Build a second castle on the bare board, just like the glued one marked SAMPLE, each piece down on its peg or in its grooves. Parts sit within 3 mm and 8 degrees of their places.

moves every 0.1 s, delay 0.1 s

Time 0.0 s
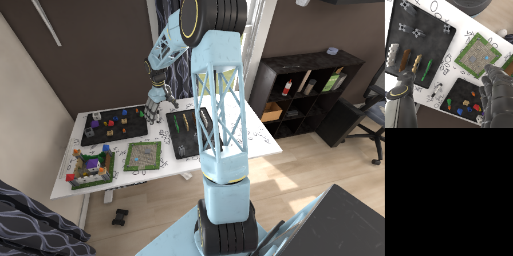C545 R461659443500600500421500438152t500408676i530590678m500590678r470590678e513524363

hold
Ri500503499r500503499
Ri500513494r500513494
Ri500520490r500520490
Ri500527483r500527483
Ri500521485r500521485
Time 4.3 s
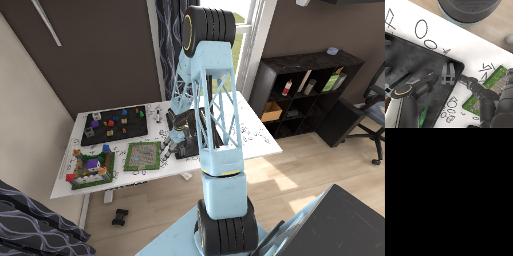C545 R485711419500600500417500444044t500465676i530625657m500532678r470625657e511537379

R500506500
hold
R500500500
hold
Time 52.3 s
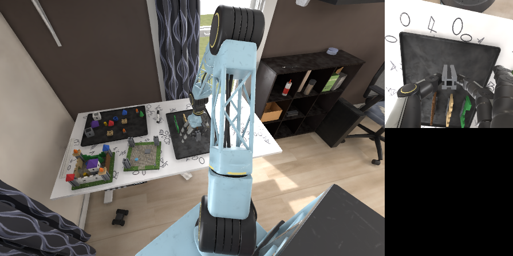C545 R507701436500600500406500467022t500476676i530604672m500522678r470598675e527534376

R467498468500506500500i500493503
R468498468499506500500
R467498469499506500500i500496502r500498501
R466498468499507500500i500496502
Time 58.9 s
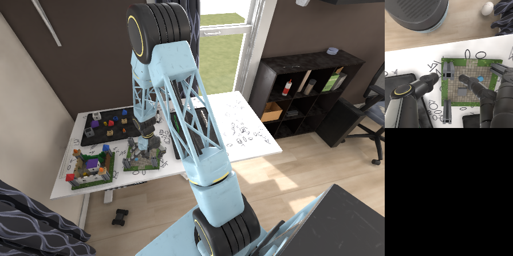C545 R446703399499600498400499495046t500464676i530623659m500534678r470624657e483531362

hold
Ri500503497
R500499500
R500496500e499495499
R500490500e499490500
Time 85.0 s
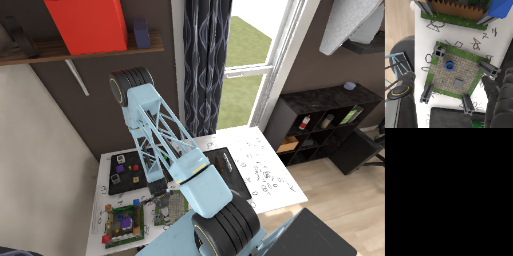C545 R461757350500600499465501594152t500410677i530624657m500588679r470625657e453577381

R498496516t500508499m500492499
R497495521t500509499m500492499
R496495528500501500500t500510500m500491500
R496496535500502500500t500508500m500490500
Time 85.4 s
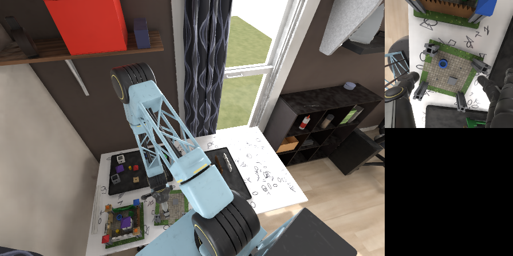C545 R460756359500600499466501594133t500421676i530624657m500577678r470625657e456573381

R495498541500502500500t500507500m500489500
R495499544500502500500t500506500m500489500
R495500545500503500500t500506500m500489500
R496501545501504500500t500507500m500489500
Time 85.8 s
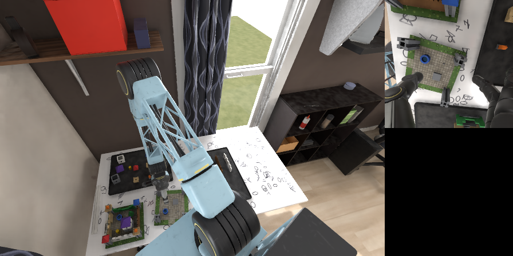C545 R458755377500600499469501595111t500429676i530625657m500563678r470625657e460570383

R495502545501504500500t500508499m500489500
R494502545501503500500t500508499m500489500
R494502546501503500500t500509500m500489500
R495502545501504500500t500509500m500489500
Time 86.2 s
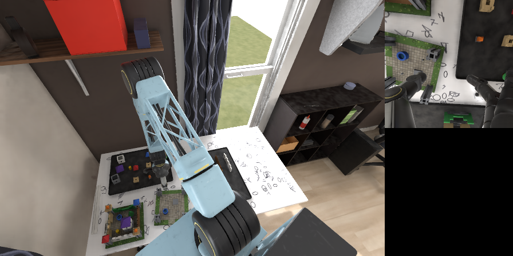C545 R455756397500600499474501597089t500437676i530625657m500550678r470625657e462572385

R496501544500504500500t500509500m500489500
R495501544500503500500t500509500m500488500
R495501545501503500500t500509500m500495500
R495501545501503500500t500510500m500495500
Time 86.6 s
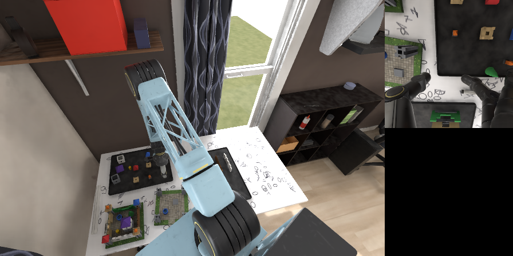C545 R453757416500600499480501598067t500447676i530625657m500537678r470625657e463576388

R495501545501503500500t500511500m500496500
R495501546501503500500t500511500
R494501545501503500500t500503500m500499500
R495503543501503500500t500503500i500498501m500493499r500499501
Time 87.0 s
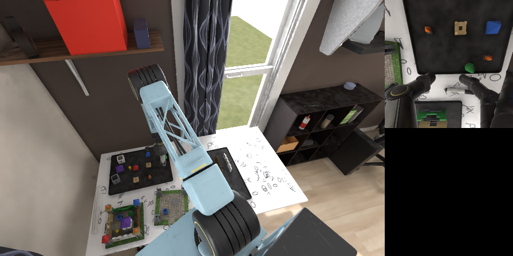C545 R451757436501600499484501599052t500458676i530625657m500534678r470625657e463582391

R495508539i500500499m500499500r500500499e498522508
R497514532t500505500i500501499
R498518520t500505500r500501499
R499519510t500501500m500499500
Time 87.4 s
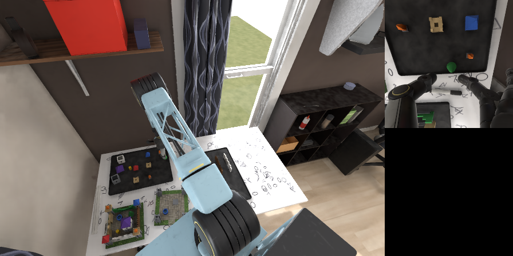C545 R449763450501600499486501599048t500461676i530625656m500532678r470621660e463593394

R499516503t500504499i500496503m500493498r500502498
R499512500t500502500i500500501m500501500r500504496
Rt500502500
R500501500
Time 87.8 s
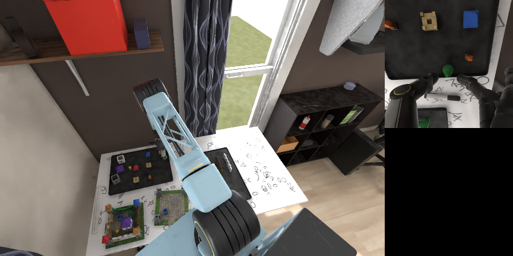C545 R449768451501600500486500599044t500464676i530624657m500531678r470621660e463598396

hold
hold
hold
R500503499t500501500
R500506499t500502500m500499500r500503497
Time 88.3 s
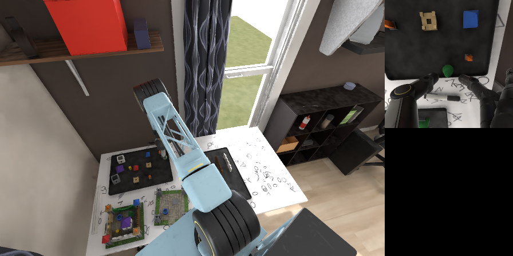C545 R449769451500600500486500599045t500464676i530625657m500533678r470621660e462598396

R500511500t500503499i500499501m500496499
R500514500t500501500i500501500m500499500
R500514500
R500513500r500503497
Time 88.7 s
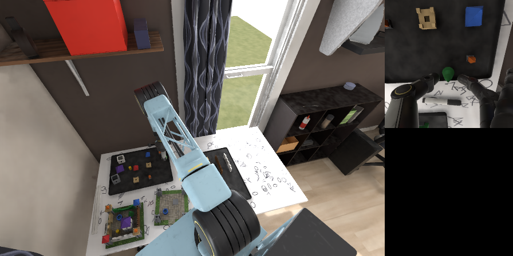C545 R449774451501600500486500599042t500466676i530626656m500531678r470620661e462603397

R500510499i500499501
R500507500
Rr500503497
hold
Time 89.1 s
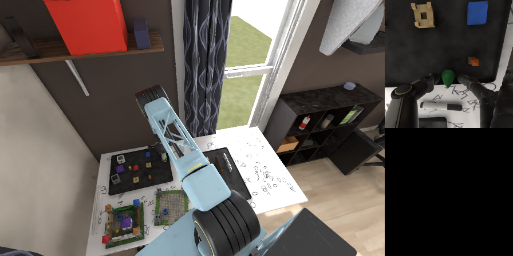C545 R449777451501600500486500599042t500466676i530624657m500531678r470619662e462606397

Rt500501500m500499500r500506495
Rt500505500m500496500
hold
Rt500501500m500499500
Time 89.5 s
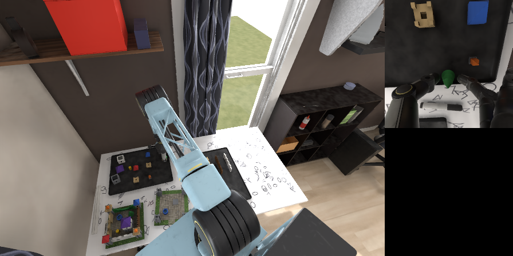C545 R449777451500600500486500599036t500469676i530624657m500529678r470624658e462606397

Rt500504499i500499501m500494499r500499500
Rt500501500i500500499m500499500r500501499
Rt500504499i500499501m500495499r500499500
Rt500500501i500501499m500501501r500502499
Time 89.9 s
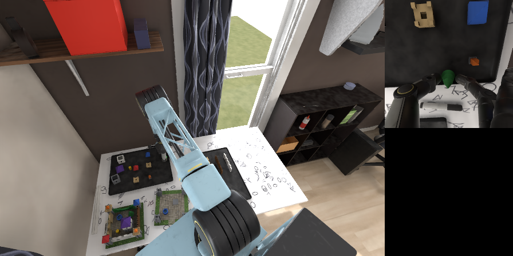C545 R449777451500600500486500599030t500471675i530622660m500525677r470623658e462606397

Rt500500501i500503497m500500501
Rt500503501m500497501
Rt500507500m500495500
Rt500506500m500495500
Rt500506500m500495500
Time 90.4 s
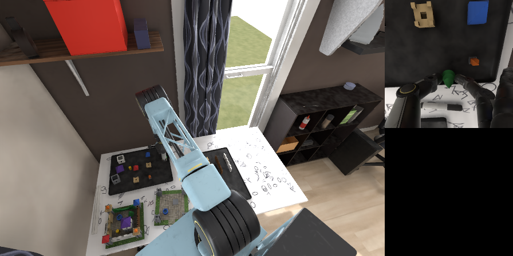C545 R449777451500600500486500599024t500475676i530621660m500523678r470625657e462606397

Rt500502499i500503497m500496498r500499501
Rt500505498i500501499m500490496r500495504
Rt500508496i500497503m500485494r500493506
Rt500509497i500493505m500485495r500492506
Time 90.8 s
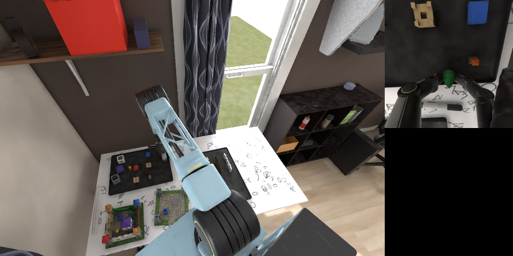C545 R449777451500600500486500599021t500476676i530619662m500521678r470621660e462606397

Rt500510497i500492506m500485495r500492506
Ri500492506r500492506
Ri500492505r500492505
Rt500509497i500494504r500492505
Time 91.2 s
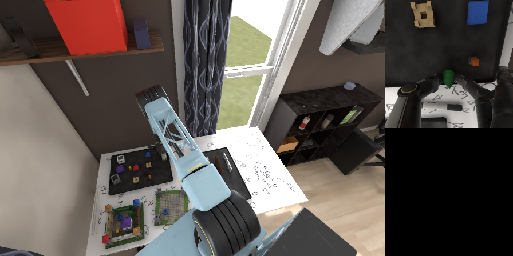C545 R449777451500600500486500599021t500477676i530609669m500521678r470611668e462606397

R500499500r500492505
R500495500i500496502r500492505
R500490500i500497502r500492505
R500483500500501500500i500497502r500493504
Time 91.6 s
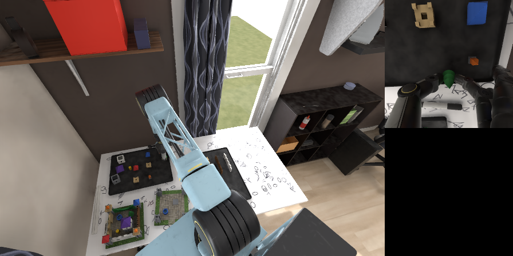C545 R449775450500600500486500599021t500477676i530604672m500521678r470601674e462604397

R500477498500502500500i500497501
R500473490500504500500i500499500r500498501
R501473481500505500500i500499500
R504481469499508500500i500497501r500499500
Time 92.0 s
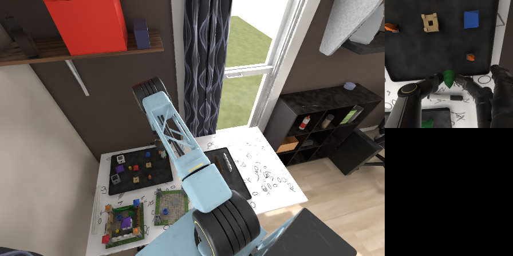C545 R449765446500600501491499600021t500477676i530602673m500521678r470597676e462593394

R506491460499510500500
R506498455500511500500i500496502r500499500
R505499454500511500500i500496502r500498500
R505500454499511499500
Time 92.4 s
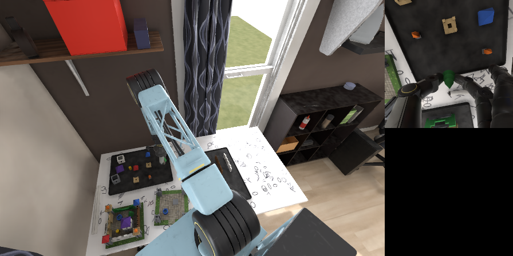C545 R452762428500600501507499600021t500477676i530597676m500521678r470595676e461584390

R505501455499511499500
R506502454499510500500
R507500454499509500500
R506500454499506500500
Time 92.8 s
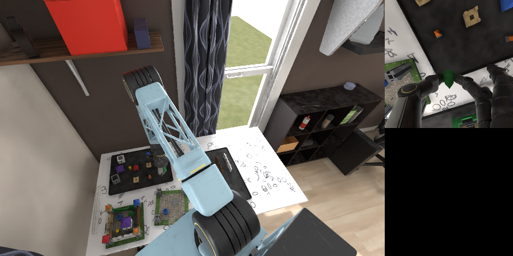C545 R454763408500600500522500597021t500477676i530595676m500521678r470594676e460580387

R505501454500503500500
R506501455500502500500
R507501455
R506500455499500500500
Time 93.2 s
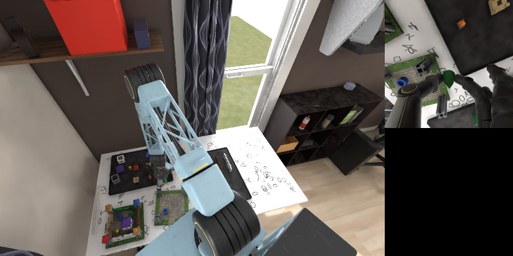C545 R457763388500600501526499597020t500477676i530595676m500521678r470594676e462578388

R505500455
R505504459
R505509465
R503515476
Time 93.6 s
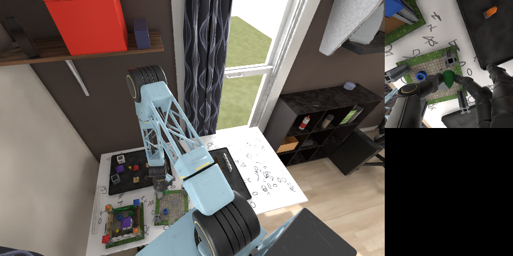C545 R459765371501600500526499597020t500477676i530595676m500521678r470594676e462582390

R501518487
R501516495
R501511499
R500506500
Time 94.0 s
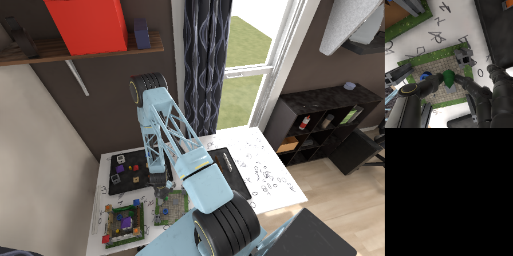C545 R460771367501600500526500597020t500477676i530595676m500521678r470594676e462589393

hold
hold
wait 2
R500500500502500500500
R500500500504500501500
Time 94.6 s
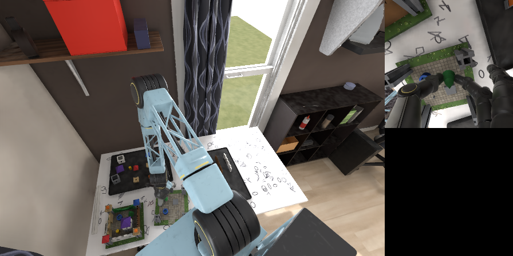C545 R459772367500600500526500597020t500477676i530595676m500521678r470594676e462590393

R500501499504500501500e507506506
R500502500503500501500
R501503500
R500503500
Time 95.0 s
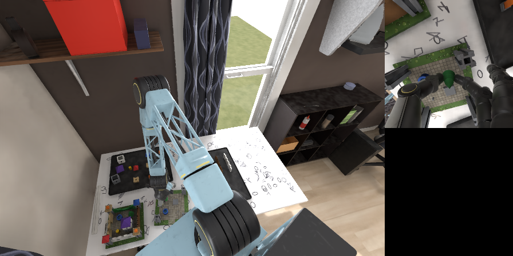C545 R459773367499600505526495596020t500477676i530595676m500521678r470594676e464592395

R500503500
R500503500
R500500500
hold
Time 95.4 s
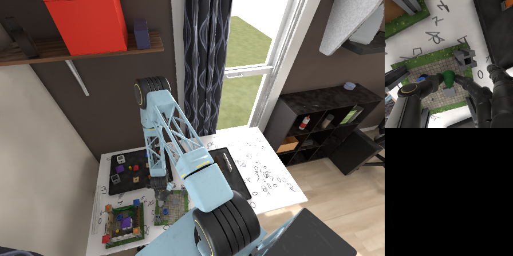C545 R459773367499600506526495597020t500477676i530595676m500521678r470594676e464593395

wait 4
R500499500
R500498500
R499498499499500498500
R499498499498500497500
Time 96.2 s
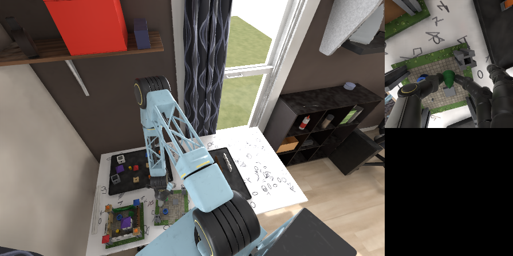C545 R459773367499600505526495596020t500477676i530595676m500521678r470594676e462592394

R499499499499500497500
R500500500
R500500500
hold
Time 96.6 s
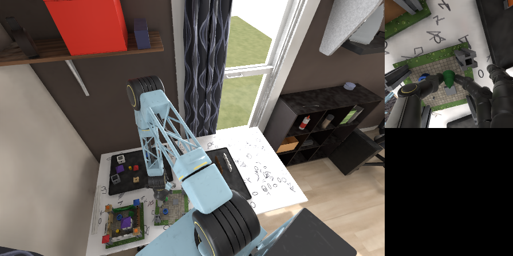C545 R459773367503600504526496597020t500477676i530595676m500521678r470594676e459591391

hold
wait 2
R500501500
R500502500
R500503500
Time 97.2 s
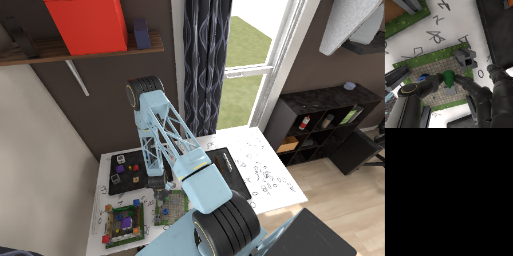C545 R459773367503600504526496597020t500477676i530595676m500521678r470594676e458591391

R501503500
R501503500
R500503500
R500503500
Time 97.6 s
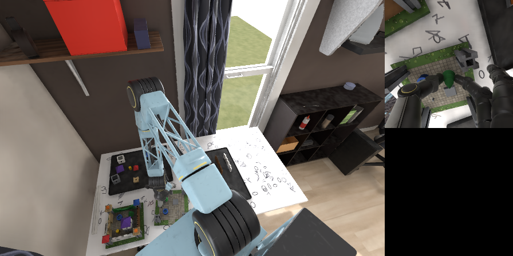C545 R459775367503600504526496597020t500477676i530595676m500521678r470594676e458593392

R500503500
R500502500
R500501500
R500501500
